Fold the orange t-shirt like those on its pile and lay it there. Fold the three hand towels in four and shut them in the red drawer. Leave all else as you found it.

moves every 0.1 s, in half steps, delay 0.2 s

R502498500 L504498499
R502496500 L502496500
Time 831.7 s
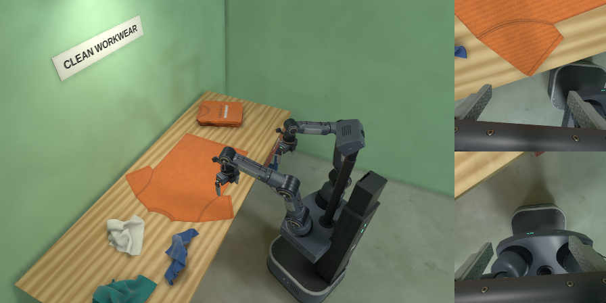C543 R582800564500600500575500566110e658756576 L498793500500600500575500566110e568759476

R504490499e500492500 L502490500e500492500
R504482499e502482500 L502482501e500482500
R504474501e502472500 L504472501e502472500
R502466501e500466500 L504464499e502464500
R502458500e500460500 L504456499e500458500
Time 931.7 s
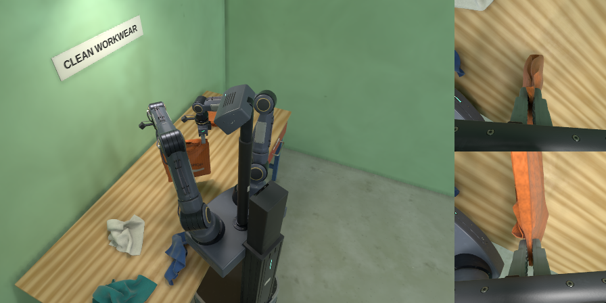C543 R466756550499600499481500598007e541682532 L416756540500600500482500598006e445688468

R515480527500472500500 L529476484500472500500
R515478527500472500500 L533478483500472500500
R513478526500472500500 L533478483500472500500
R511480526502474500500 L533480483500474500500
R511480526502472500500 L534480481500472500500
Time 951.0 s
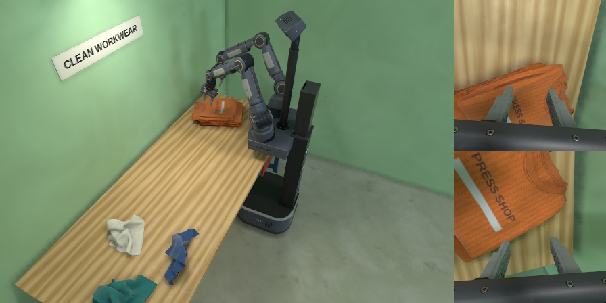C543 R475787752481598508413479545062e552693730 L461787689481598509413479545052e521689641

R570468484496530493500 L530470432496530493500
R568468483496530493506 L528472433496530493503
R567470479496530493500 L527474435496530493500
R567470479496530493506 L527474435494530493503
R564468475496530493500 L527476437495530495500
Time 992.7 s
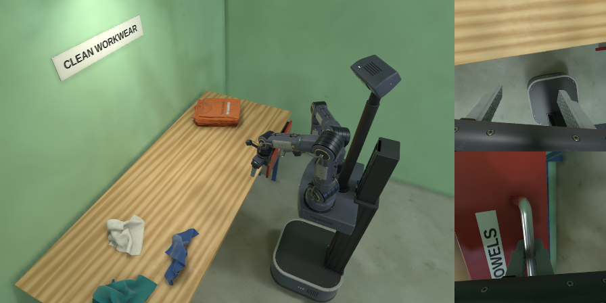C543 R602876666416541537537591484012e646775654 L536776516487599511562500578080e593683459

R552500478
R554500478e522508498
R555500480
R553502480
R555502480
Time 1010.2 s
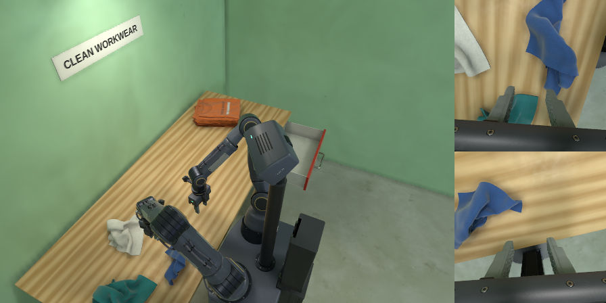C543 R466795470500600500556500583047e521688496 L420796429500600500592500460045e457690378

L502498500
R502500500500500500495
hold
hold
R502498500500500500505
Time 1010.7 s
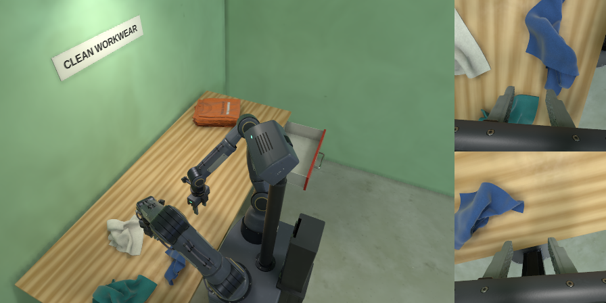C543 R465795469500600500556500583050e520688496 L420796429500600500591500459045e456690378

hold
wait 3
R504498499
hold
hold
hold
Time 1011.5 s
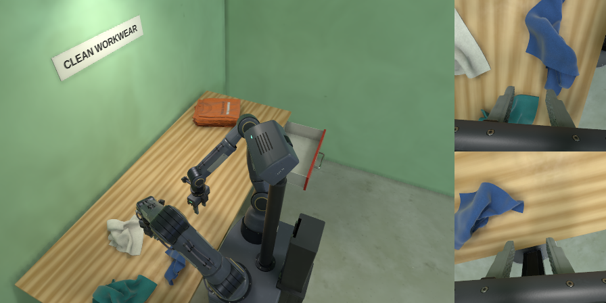C543 R465795469500600500556500583045e521688496 L420796429500600500591500459045e456690378

R493512498499502502497 L504512509500502498503
R484530494499506502492 L508530523500506498495
R475550492497512503500 L509552537497510497500
R471564491497516503487 L510564545497514497491
R475570490495516505500 L510572541497516495500
R479576491495516505497 L510576532497516495497
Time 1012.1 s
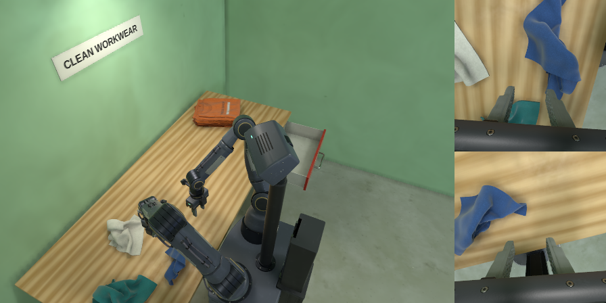C543 R462801468499600499560502580043e515690496 L421801434501600499590498456045e453693384

R488576493495514505500 L507576521499514496500
R493576496497512503500 L505574511500510498500
R497580497499508502500 L505578505500506498500
R498576499 L502576501e477544539
R500562500 L502562500
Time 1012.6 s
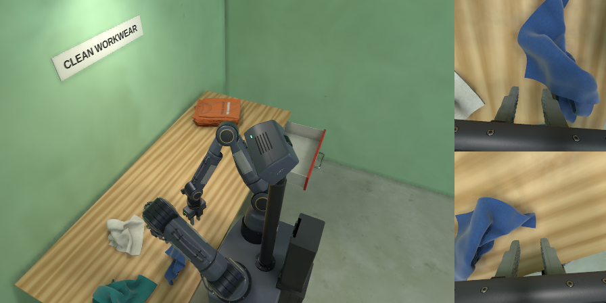C543 R457821467496600495570507571029e497698494 L422821441505600496583493445033e443704397

R502540500 L502540500
R502518500 L501516498
L501504498
hold
hold
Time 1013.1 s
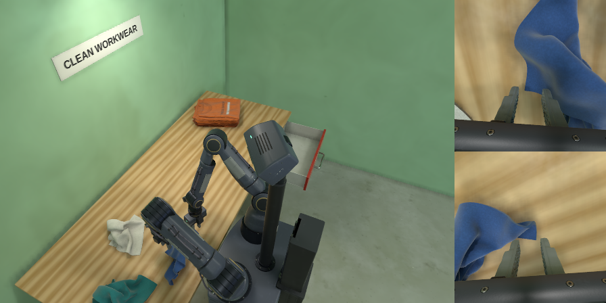C543 R457834466495600495571507570029e486705490 L423834441506600496583493444033e439712403

R502506500 L502506500
R502514500500502500500 L502516500
R502526500500504500500 L501526498500502500500
R500534498500506500500 L501534498
R501538498500506500500 L502538500500502500500
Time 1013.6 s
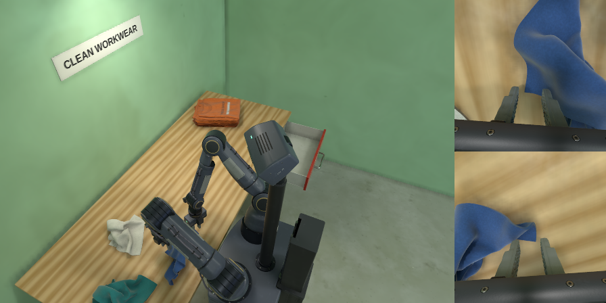C543 R457836467495600495571507570029e485706490 L423837441506600496583493444033e439713404

R501534498500504500500 L502536500
R502526500500504500500 L502528500
R500516500 L502516500
hold
R502508501 L502506500
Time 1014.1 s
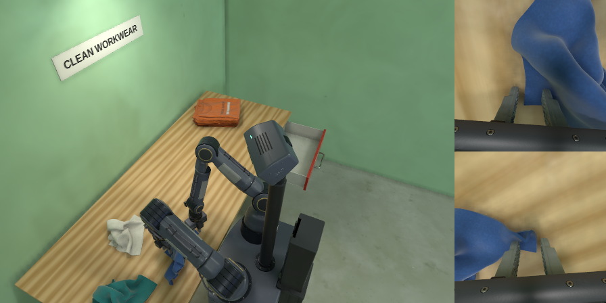C543 R456844466495600495574507567029e478711485 L423845441506600495582492443033e436719408

hold
hold
hold
R502506500502500500496 L503506497500502500496
R500506498500500500492 L505506497500502500492
L507504494500500500500
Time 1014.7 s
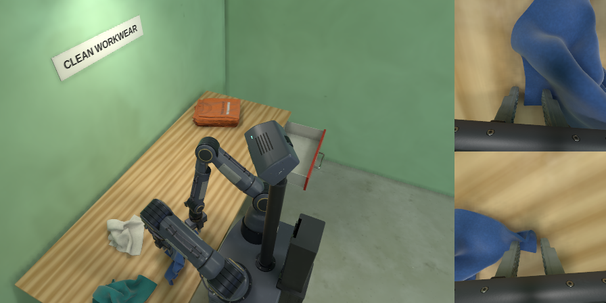C543 R456845466494600495574508567029e478711485 L423845441506600495582492443033e436719408

R500508500500500498494 L503504497500498502495
R500506500 L505506497500500500500
R502506500500502500496 L503506497500500500495
R500508498 L505506497
R501508498500500500496 L505506497500500500495
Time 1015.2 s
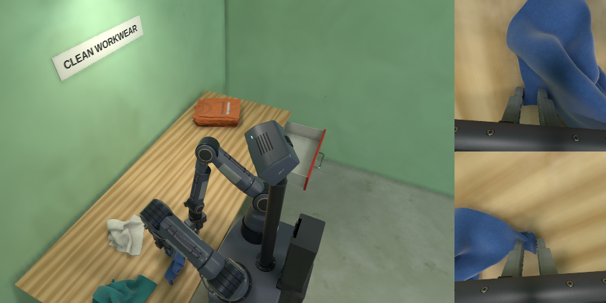C543 R455844465493600494574510567015e478711485 L424845441508600495581491442017e436719407

L507506496
R502506500500500498497 L505506497498500500497
R501506498 L507506496
R500508498500500498497 L505506497500500500497
hold
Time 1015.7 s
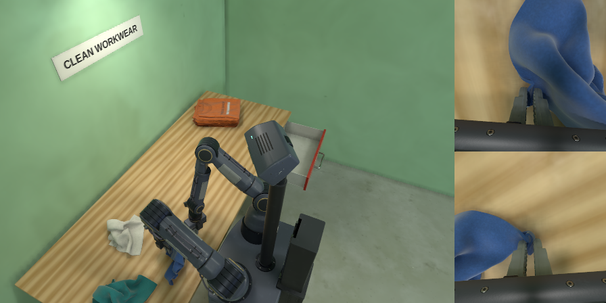C543 R455844465492599493574511566009e478711484 L425845440508599494581490442009e436719407

hold
hold
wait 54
R500492500502494500500e506500515 L503492497
R500476502502486500500e519492532 L503476495500498502500
R500460506503480497490e532484545 L502458493
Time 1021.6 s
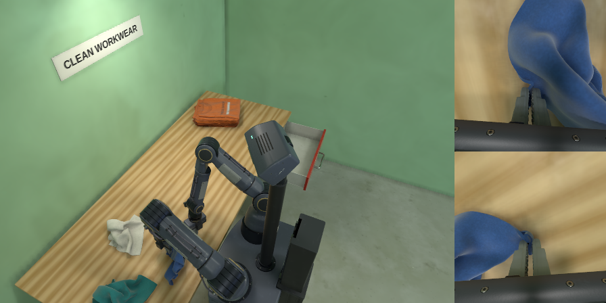C543 R455844465492599493574511566006e478711485 L425845440508599494581490442004e436719407

R502446510503476497500 L500444494503498503500
R502438510503472497500 L502438493503498503500
R503436512503470497500 L503436495503498505500
R501438512503468497500 L503438495
R501442512503468497500 L500442494501498504500
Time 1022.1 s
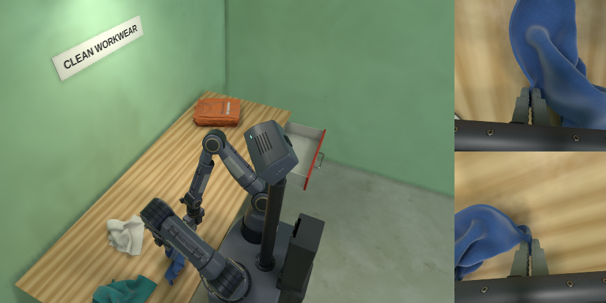C543 R454834467495600494561508579004e487707495 L425834439506600496582492444004e440711402

R501446512504468499500 L500446494
R501448512504468499500 L502448491500496502500
R501452512502468500500 L504452491502496501500
R503456512502470500500 L504454491502496501500
R501456512502470500500 L504454493500496502500
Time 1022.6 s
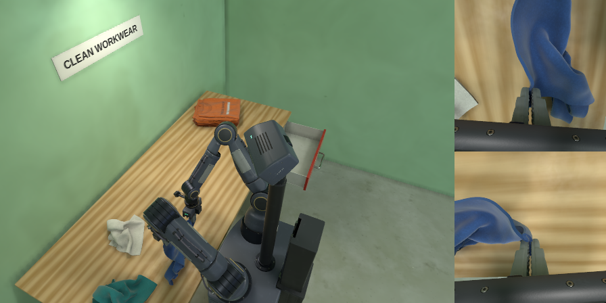C543 R454819470498600496537504593002e498701501 L425820437504600497583495445004e446701394

R501456512504468499500 L504456493500496502500
R501458512504468499500 L504458493500496502500
R503458512502468500500 L506456492500496502500
R503456512502468500500 L509454494500496502500
R503452512502468500500 L507452494503496503500
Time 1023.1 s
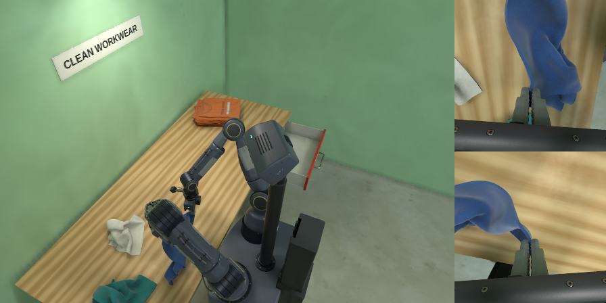C543 R454808473499600498510502599002e507698504 L426808435502600499585498448004e451695387

R503450512502468500500 L507450494503496503500
R502448510504468501500 L507448496502496501500
R502448510505470503500e530490503 L509446496501496504500
R501444510507470502500 L509444496501496506500
R501440510507468502500 L509440496502496508500
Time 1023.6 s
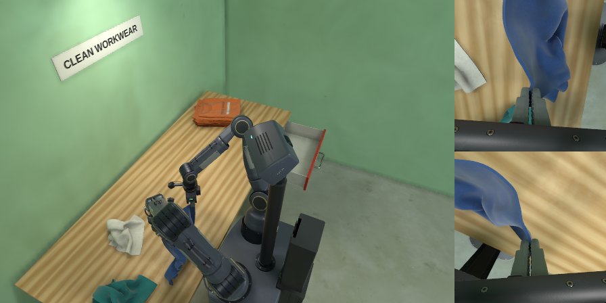C543 R455796477500600500483500598002e515694504 L427796434500600500587500451004e458689380

R500438508507468502500 L511440495503496505500
R500438508507470504500 L511438495503494505500
R500436508507470504500 L511436495503494505500
R500432508507468504500 L511432495504496507500
R502432508505470503500 L511432493504496507500
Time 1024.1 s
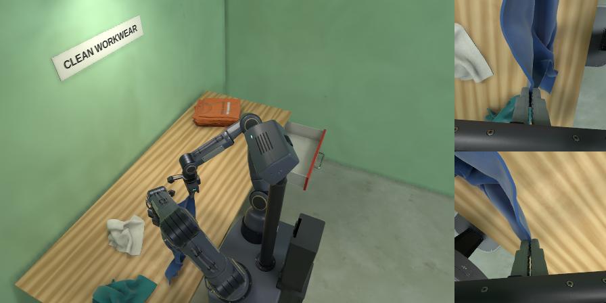C543 R455781479496600505457494590002e524691503 L429781433495600502589506455004e466685372

R502430508505470503500 L509430494501496506500
R502430508507470502500 L507430494501496506500
R500426508507470504500 L505426497504496507500
R502422508508472506500 L505422497504498509500
R504420509508476508500 L504418499504498509500
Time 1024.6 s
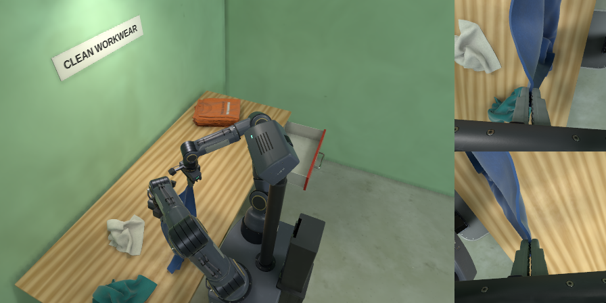C543 R455763482491599508435488575002e532688500 L431763432489599505590512458004e474682363

R504420509509478510500 L504418501505500511500
R504416509507480511500 L502416501505500511500
R504410507507478511500 L502410501505500511500
R504406507507478511500 L502408501505500511500
R503406505507480511500 L502406501505500513500
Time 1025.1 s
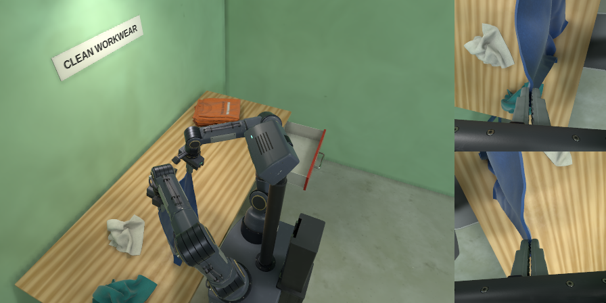C543 R455743484482598512422478558002e542685495 L432743432480598509589522460004e479682357

R505416505507482511500 L502418501505500511500
R507426504506484509500 L502426501504500509500
R507444504506488507500 L502446501501500506500
R505460503503492505500 L502462500501500506500
R502476501 L502478500
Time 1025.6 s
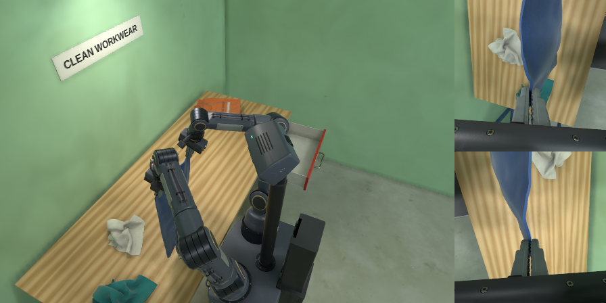C543 R456721486471595513415468543002e547684492 L432721433471595513586532461003e481682355

R502490500502498501500
R501498498502498500500
R503500497
hold
hold
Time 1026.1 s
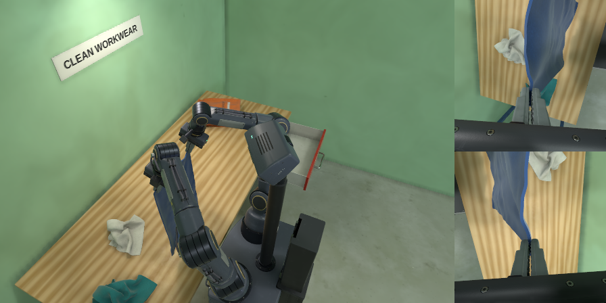C543 R456715487469594514414466539002e548684491 L432716433469594514586534461003e481682356

hold
hold
hold
hold
hold
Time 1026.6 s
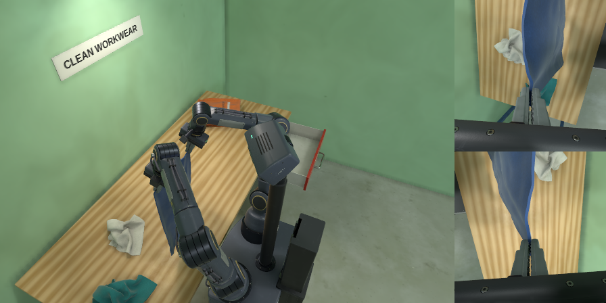C543 R456715486469594514414466538002e548684491 L432716433469594514586534461003e481682356

hold
hold
hold
hold
hold
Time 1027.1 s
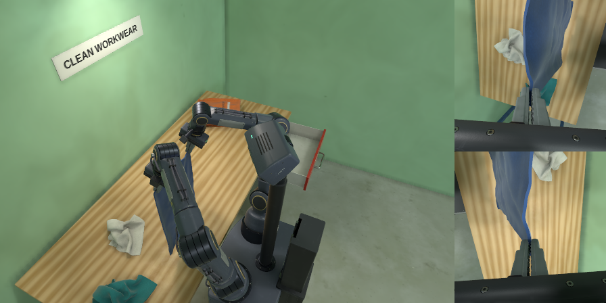C543 R456715486469594514414466538002e548684491 L432716433469594514586534461003e481682356

hold
hold
hold
hold
hold
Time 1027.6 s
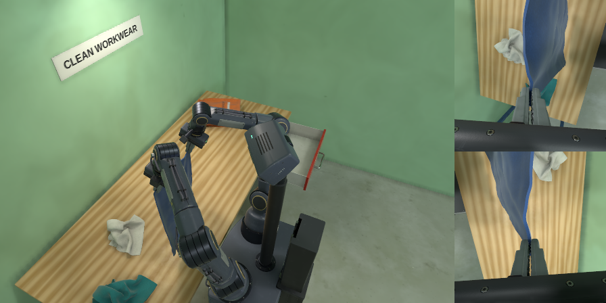C543 R456715486469594514414466538002e548684491 L432716433469594514586534461003e481682356

hold
hold
hold
hold
hold
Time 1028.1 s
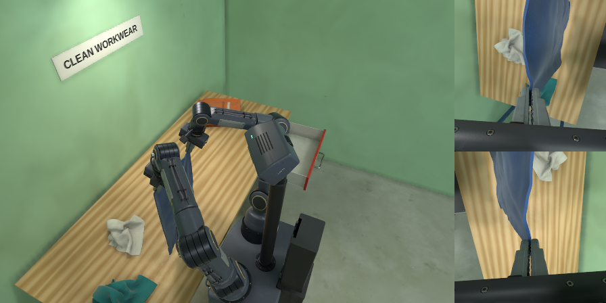C543 R456715486469594514414466538002e548684491 L432716433469594514586534461003e481682356

hold
hold
hold
hold
hold
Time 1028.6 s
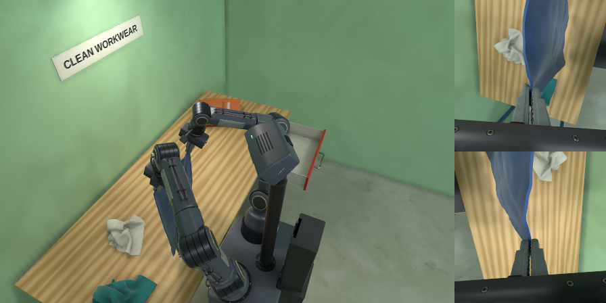C543 R456715486469594514414466538002e548684491 L432716433469594514586534461003e481682356

hold
hold
hold
hold
hold
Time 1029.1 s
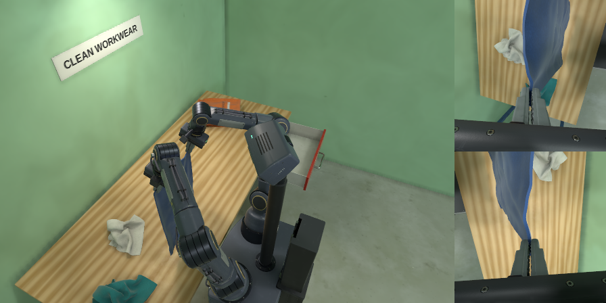C543 R456715486469594514414466538002e548684491 L432716433469594514586534461003e481682356

hold
hold
hold
hold
hold
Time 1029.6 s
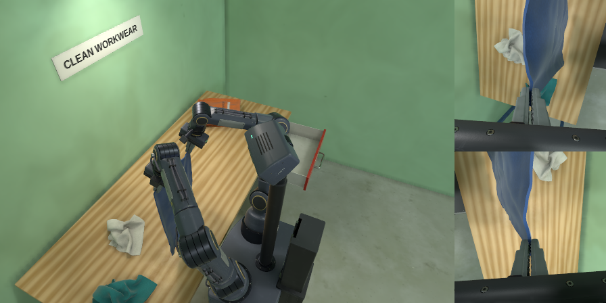C543 R456715486469594514414466538002e548684491 L432716433469594514586534461003e481682356

hold
hold
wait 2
B501497500
B502489500
B504479500
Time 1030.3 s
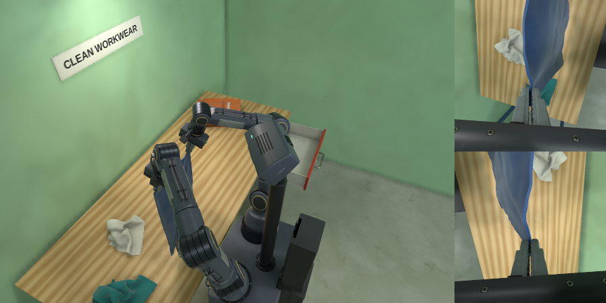C543 R456715486469594514414466538002e548684491 L432716433469594514586534461003e481682356

B506469500
B508459500
B510450501
B511444501
B512438501
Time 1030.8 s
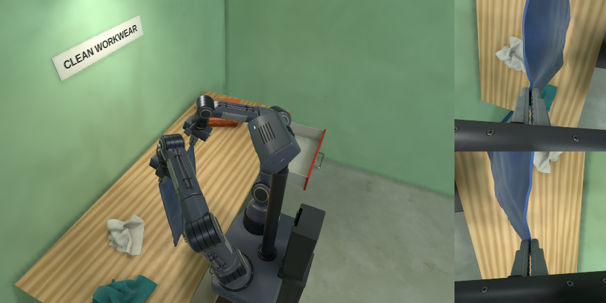C543 R460715500469594514414466538002e551684503 L436716447469594514586534461003e483682368

B513433500
B513431500
B514428501
B514429501
B513431501
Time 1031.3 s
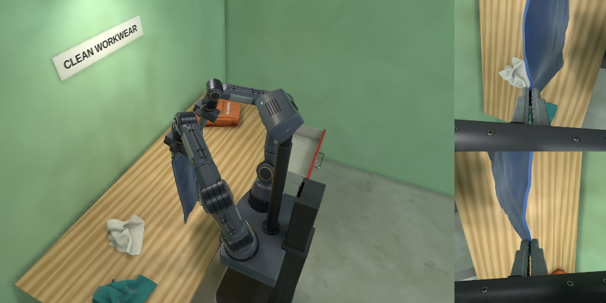C543 R468715533469594514414466538002e558684535 L444716480469594514586534462003e491682399

B513433500
B512439500
B510446500
B509453501
L502498493 B508461501
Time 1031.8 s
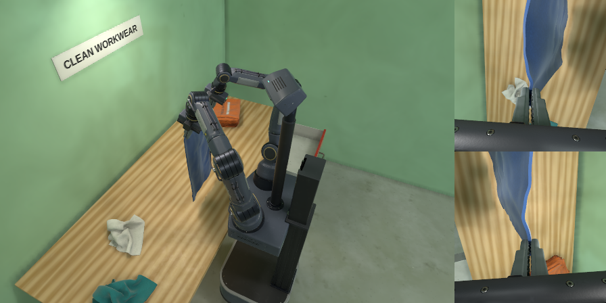C543 R476715567469594513414466538002e566684569 L452716514469594514586534462003e500682433

B506471500
B503481500
B501491500
hold
hold
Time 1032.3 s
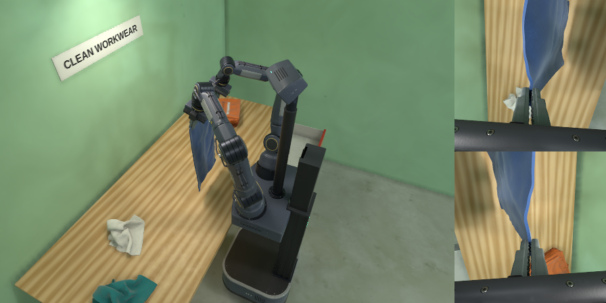C543 R479715583469594513414466538002e571684587 L456716529469594513586534462003e504682451

hold
hold
hold
hold
hold
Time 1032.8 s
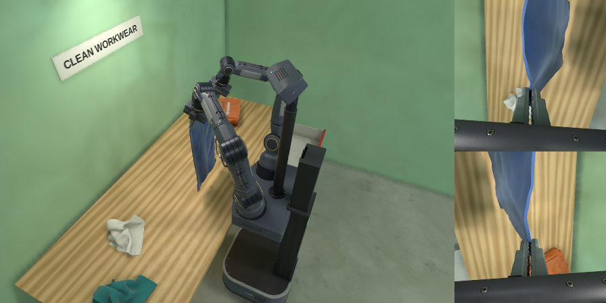C543 R479715582469594514414466538002e571684588 L456716529469594514586534462003e504682452

hold
hold
hold
hold
R491502506 L491500506
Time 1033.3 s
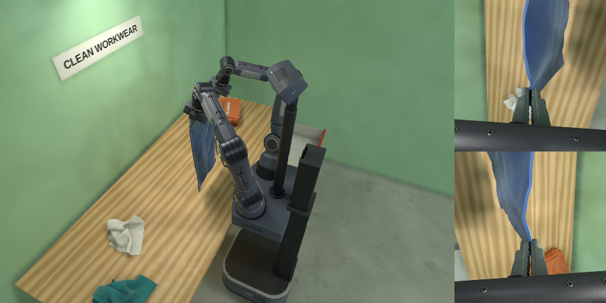C543 R479715582469594514414466538002e571684588 L456716529469594514586534462003e504682452

R479504514500500498500 L477504514500500498500
R463510524499500496500 L458508523499500494500
R452514529499500494500 L450512529497500495500
R446518532497500495500 L446516532497500495500
R449520534497500495500 L449520534499500494500
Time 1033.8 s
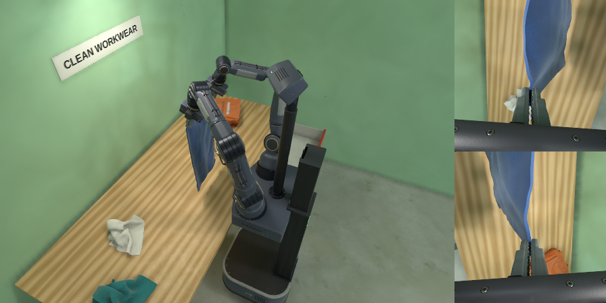C543 R474717586471595513413468538002e566685590 L450717532471595513587532462003e502682456

R453522533499500496500 L450522531499500494500
R454524530499498496500 L454522530499500496500
R455528532 L454526530500500498500
R457530532500500498500 L456528530500500498500
R458534531 L457534532
